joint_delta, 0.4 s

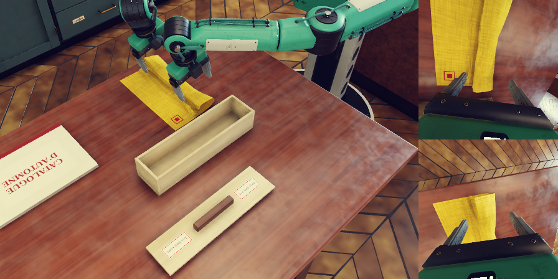R joints 99 50 -105 87 -72 93 -43, 601 -336 64, -26 5 -96, -94 20 26, 98. L joints 87 -18 -84 35 93 -103 -48, 635 -169 65, -25 5 -97, -95 20 26, 98. Torso joints 456. Camera 1382 396 922, -53 -36 -76, -57 82 1

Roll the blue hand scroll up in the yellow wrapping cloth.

R489496489496497481495490 L485493496481493511485490 T503
